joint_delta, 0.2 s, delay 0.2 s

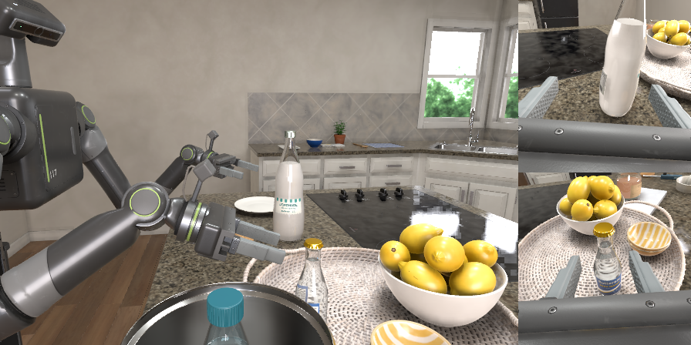R joints 13 46 115 -159 56 30, 616 -414 1083, 94 -8 -34, -9 -100 0, 57. L joints 24 4 114 32 -60 -17, 633 112 1098, 84 -51 -19, -52 -85 0, 110. Torso joints 754. Camera 519 -894 1308, 15 97 -21, 99 -15 0

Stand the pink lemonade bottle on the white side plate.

L516440432501529432500
